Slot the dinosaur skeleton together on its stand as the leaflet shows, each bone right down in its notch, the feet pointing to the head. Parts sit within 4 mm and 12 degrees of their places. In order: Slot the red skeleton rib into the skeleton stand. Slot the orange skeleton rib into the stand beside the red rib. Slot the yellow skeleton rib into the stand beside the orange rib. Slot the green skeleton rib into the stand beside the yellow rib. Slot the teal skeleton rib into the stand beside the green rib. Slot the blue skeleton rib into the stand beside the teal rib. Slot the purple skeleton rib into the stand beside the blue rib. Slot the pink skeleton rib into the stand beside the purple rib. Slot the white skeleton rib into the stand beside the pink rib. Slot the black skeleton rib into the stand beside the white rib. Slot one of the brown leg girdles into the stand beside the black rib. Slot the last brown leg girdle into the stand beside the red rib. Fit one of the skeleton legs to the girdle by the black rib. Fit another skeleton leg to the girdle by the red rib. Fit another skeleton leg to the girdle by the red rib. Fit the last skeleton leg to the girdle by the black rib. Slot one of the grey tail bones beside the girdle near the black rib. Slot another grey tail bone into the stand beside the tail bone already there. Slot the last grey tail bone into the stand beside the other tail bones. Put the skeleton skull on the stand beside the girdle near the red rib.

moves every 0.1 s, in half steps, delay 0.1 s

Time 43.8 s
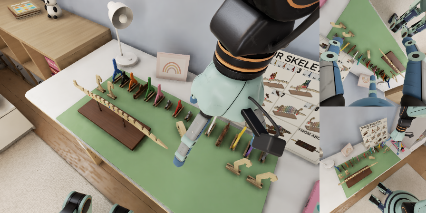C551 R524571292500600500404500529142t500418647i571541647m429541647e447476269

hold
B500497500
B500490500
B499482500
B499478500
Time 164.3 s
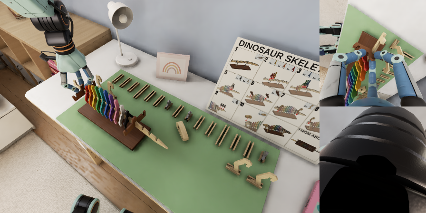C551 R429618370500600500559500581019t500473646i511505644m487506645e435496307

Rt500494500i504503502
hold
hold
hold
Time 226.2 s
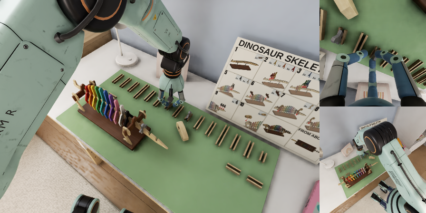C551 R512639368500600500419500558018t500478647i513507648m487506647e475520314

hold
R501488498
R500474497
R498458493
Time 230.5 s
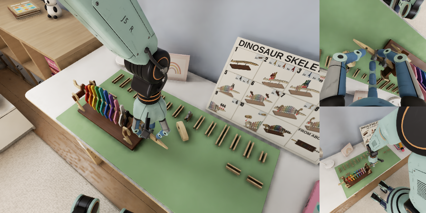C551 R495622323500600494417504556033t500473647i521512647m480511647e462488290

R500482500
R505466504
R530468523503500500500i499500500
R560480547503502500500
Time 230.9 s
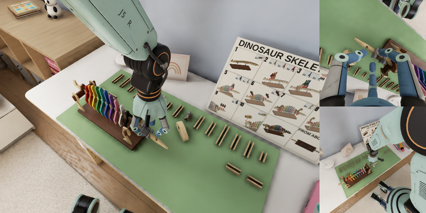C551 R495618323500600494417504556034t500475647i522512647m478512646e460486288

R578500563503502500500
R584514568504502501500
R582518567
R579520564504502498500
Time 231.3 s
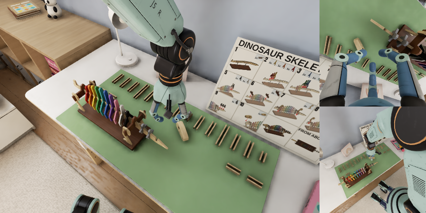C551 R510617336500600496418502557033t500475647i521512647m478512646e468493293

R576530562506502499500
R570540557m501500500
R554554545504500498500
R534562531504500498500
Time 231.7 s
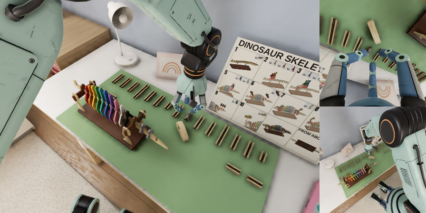C551 R527623349499600498419500558033t500475647i521512647m478512646e479507302

R518548516
R508530506
hold
R498504499
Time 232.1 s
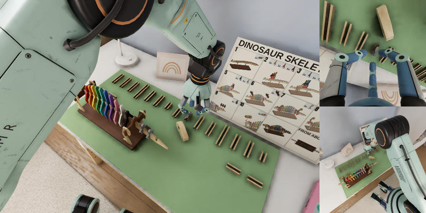C551 R532633354499600500419500558033t500475647i521512647m479512646e484517306

hold
hold
hold
R502512501t500502499i497498498m502499499
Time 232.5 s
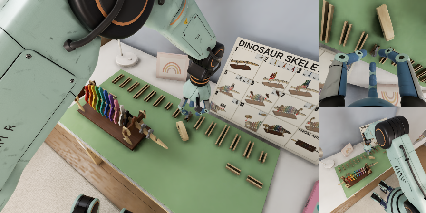C551 R532634353500600500419500558033t500475647i521512647m479512646e484517306

R502522501t500505498i492495497m506496498
R500526503t500501500i498499500m501499500
R500520503t500503500i496498499m504498499
R502514501t500498501i502501501m498501501
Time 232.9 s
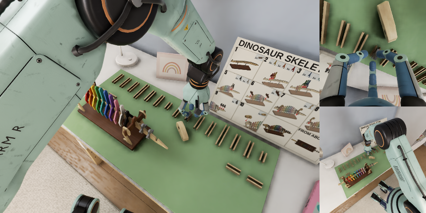C551 R532638354500600500419500558025t500478646i517510646m482510645e485519307

Rt500502499i498499499m503498499
Rt500499500i503502501m498501501
Rt500500501
Rt500498501i498498500m503499500
Ri498498501m503499501
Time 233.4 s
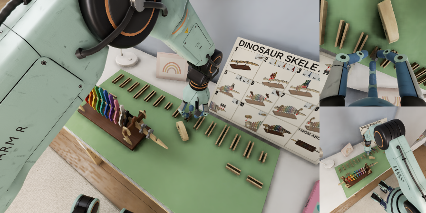C551 R533639354500600500419500558026t500478646i518511646m482510646e485521307

hold
Ri497499500m502498500
Ri497499500m502498500
Ri497499500m502498500
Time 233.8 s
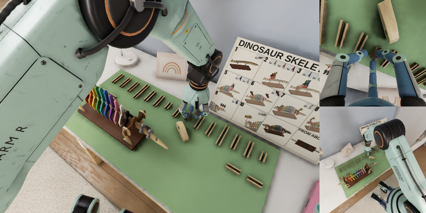C551 R533639354500600500419500558023t500477647i515509647m485509647e485521307

Ri497498500m503499500
Rm503499500
hold
Ri497499500m503499500
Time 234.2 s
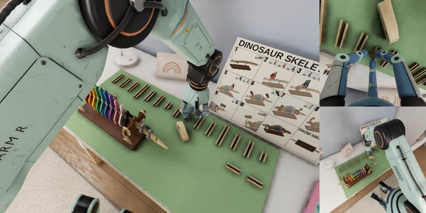C551 R533639354500600500419500558019t500477647i513507647m487507647e485521307

hold
Rm504499500
Rm504499499
R500498500
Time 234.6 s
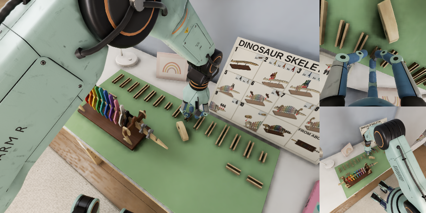C551 R533639354500600500419500558019t500477646i513507648m487507648e485520307

R500490500
R500478497
R492460491
R478446479
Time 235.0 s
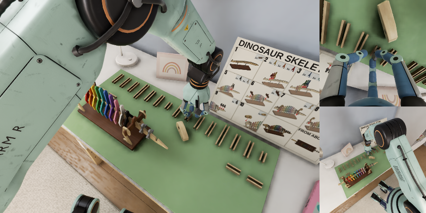C551 R532637354500600500419500558018t500477646i514507648m488507648e485519306

R456448455
R439454434
R431458426
R429458422
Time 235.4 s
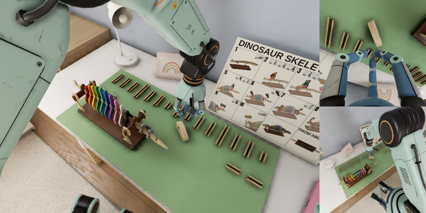C551 R524626345500600500419500558018t500477646i514507648m488507648e478504300

R430460423
R432460424
R436464429
R444476441497500500500
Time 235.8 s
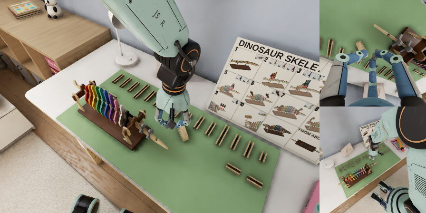C551 R508617328500600501419500558018t500477646i514507648m488507648e466489288

R463494462
R483508482
R496510495
hold
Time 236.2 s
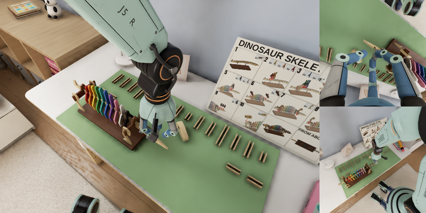C551 R500614319501600500419501558018t500477646i514507648m488507648e460483283

R500502500
hold
R500500500
hold
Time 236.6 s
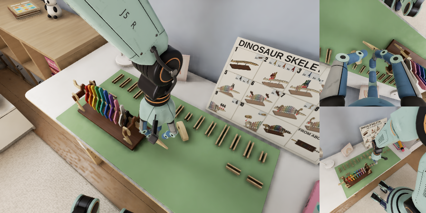C551 R500615318500600500419500558018t500477646i514507648m488507648e460484283

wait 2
R502504501500500497500
R503506500496500495500
R503506500496500495500
R503506500
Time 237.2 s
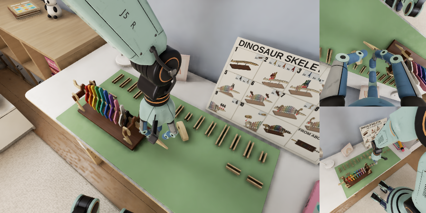C551 R500616318502600498419503558018t500477646i514507648m488507648e460484284

R501512498
R500518500
R500522500
R500522500
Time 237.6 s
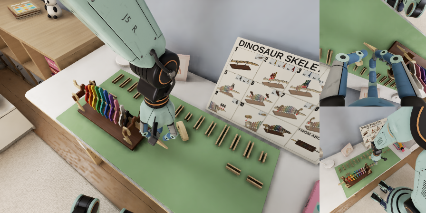C551 R501618318503600498419504558018t500477646i514507648m488507648e461485285

R500520500
R500516500
R500512500
R500506500
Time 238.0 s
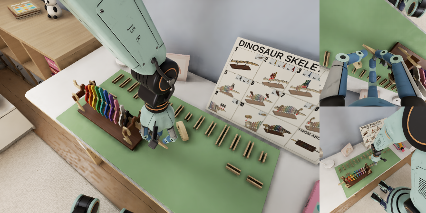C551 R501622318503600498419504558018t500477646i514507648m488507648e464487288

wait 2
Ri498500499m502500499
Ri500499500m501500500
Rt500498500i502501500m498501500
Rt500495500i504502500m496502500
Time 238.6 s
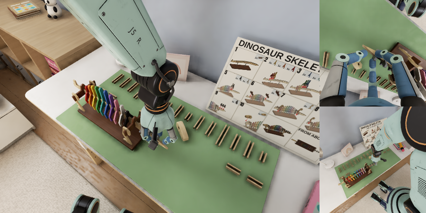C551 R501623318503600498419504558019t500477646i514506648m488507648e464488288

Rt500494500i510507499m489507499
Rt500499500i507506499m491506499
Rt500503500i504504499m494504499
Rm499501500
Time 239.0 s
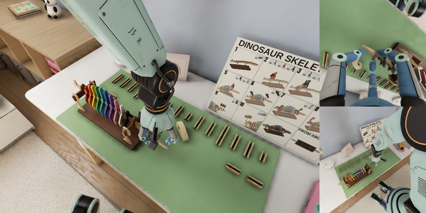C551 R501624318503600498419504558034t500472647i521511647m480512647e464488288

R500492500
R503476500i499500500
R508462506500492500500
R515458516499478502500
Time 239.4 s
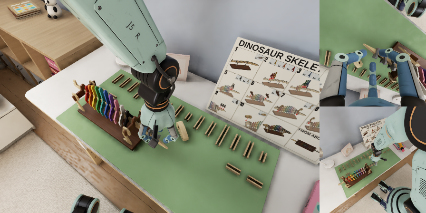C551 R501620318503600498418504557033t500475646i522513647m479513647e463487286

R524472528499466502500
R531500536499460502500
R534518538500456503500
R536522539500454503500
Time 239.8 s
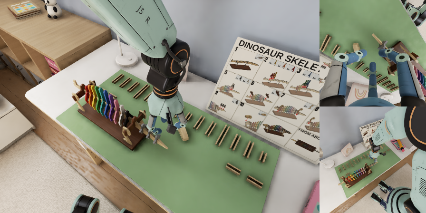C551 R507616325503600498406503534033t500475646i521513647m479513647e463487287

R534524538500456503500
R534526538502454501500
R534530535502454501500
R534536535502456501500
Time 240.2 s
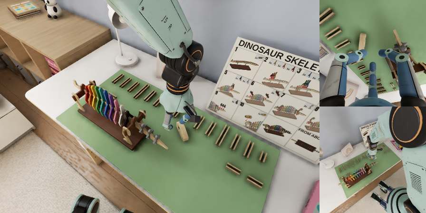C551 R514622333501600499400501499033t500475646i521513647m479513647e470494293

R530544533502462501500
R524552525502470501500
R515546516503480500500
R507532508503490500500
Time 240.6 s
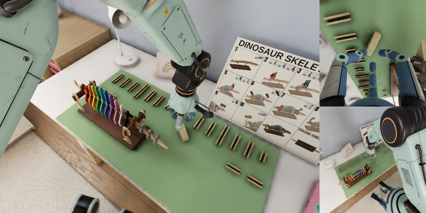C551 R520631339500600499403499475033t500475646i521513647m479513647e477504300

R500516503
hold
hold
hold
hold
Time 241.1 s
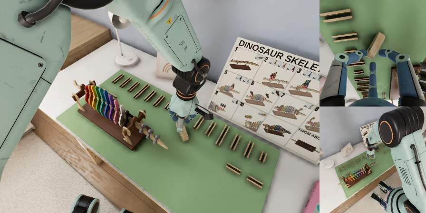C551 R521635340500600500405500470033t500475646i521513647m479513647e479507301

hold
R497512500t500491500i508504500m492504500
R494524501
R496528502t500493500
R499528502
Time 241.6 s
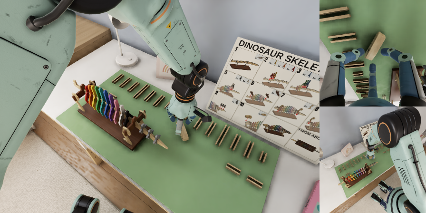C551 R520639340500600500404500470048t500468647i527516647m472516647e480509302

R500520500
hold
hold
hold
Rt500505500i495497500m505497500
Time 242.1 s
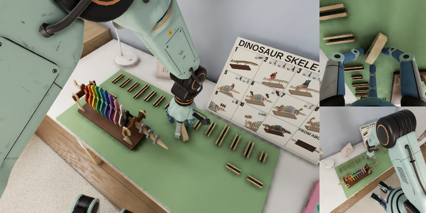C551 R520642340500600500404500470051t500466647i529517647m471517647e481511304

hold
Rt500505500i495497500m505497500
Rt500505500i495497500m505497500
Rt500505500i495497500m505497500
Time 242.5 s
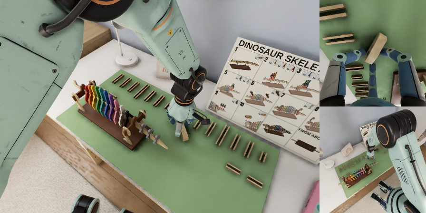C551 R520642340500600500404500470039t500472647i524514647m476514647e481511304

Rt500505500i495497500m505497500
Rt500505500i495497500m506497500
Rt500505500i495497500m506497500
Rt500500499i499499500m506497500
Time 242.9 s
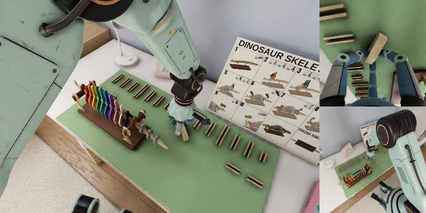C551 R520642340500600500404500470028t500477647i519511647m481511647e481511304

Rt500499499i500500499m506496499
Rm506495499
Rt500508497i492495496m506495496
Rt500515495i485491493m511492493
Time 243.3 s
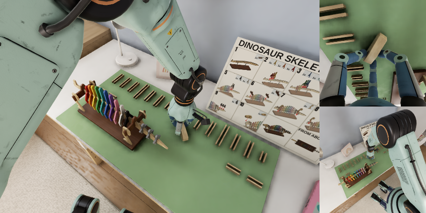C551 R520642340500600500404500470024t500475647i517511646m488508647e481511304

R500496500t500519492i481488490m515489489
R500480500i488489493m512488491
R498458503500502500500t500516493i490490493m511489491
R491430506500508500500
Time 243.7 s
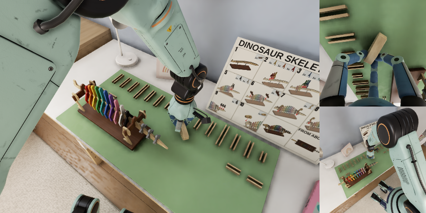C551 R520639341500600500404500471013t500478646i507508643m494508644e480510303

R480410510500514500500
R467404518499524502500
R456410525498536503500
R445430534498546503500
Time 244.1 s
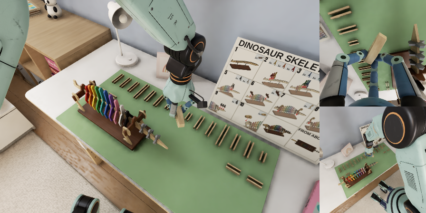C551 R514619344500600500401500485012t500478646i507508643m494508644e472499298

R438452539499552502500
R434470541499554502500
R428480539499556504500
R428490539499556504500
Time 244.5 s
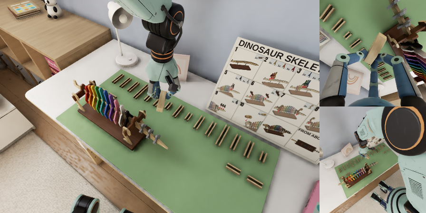C551 R500610352499600500403499525012t500478646i506508643m494508643e463493296

R431496538499556504500
R430496540498556503500
R430498537498556503500
R431500538498556503500
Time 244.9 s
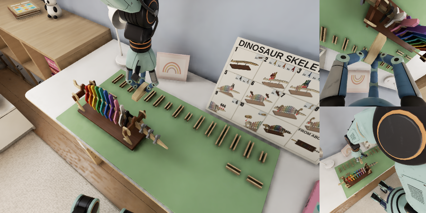C551 R485608361496600500422497563012t500478646i506508643m494508643e457493298

R433498540498556503500
R431498538498556503500
R431500538498554503500
R430498540498556503500
